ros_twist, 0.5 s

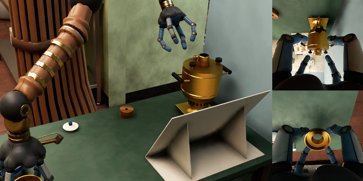R 428 -723 91, 1 0 -100, 18 -98 0, 84, tips 0 -52 178, 52 -1 178, 1 52 179, -52 0 178. L 496 190 269, 60 -42 -68, 1 85 -52, 95, tips 0 57 179, 57 0 178, 0 -57 179, -57 0 179. Base. Camera 1138 -1309 908, -44 76 -48, 86 51 3

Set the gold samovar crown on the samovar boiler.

right_twist: {linear: {x: 0.011, y: 0.047, z: 0.189}, angular: {x: -0.01, y: 0.00, z: 0.00}}
right_gripper: {position: 0.070}
right_thumb: {thumb_x: 0.000, thumb_y: 0.000, thumb_z: 0.000}
right_index: {index_x: 0.000, index_y: 0.000, index_z: 0.000}
right_middle: {middle_x: 0.000, middle_y: 0.000, middle_z: 0.000}
right_ring: {ring_x: 0.000, ring_y: 0.000, ring_z: 0.000}
left_twist: {linear: {x: 0.000, y: 0.000, z: 0.000}, angular: {x: 0.00, y: 0.00, z: 0.00}}
left_gripper: {position: 0.095}
left_thumb: {thumb_x: 0.000, thumb_y: 0.000, thumb_z: 0.000}
left_index: {index_x: 0.000, index_y: 0.000, index_z: 0.000}
left_middle: {middle_x: 0.000, middle_y: 0.000, middle_z: 0.000}
left_ring: {ring_x: 0.000, ring_y: 0.000, ring_z: 0.000}
cmd_vel: {linear: {x: 0.000, y: 0.000}, angular: {z: 0.000}}
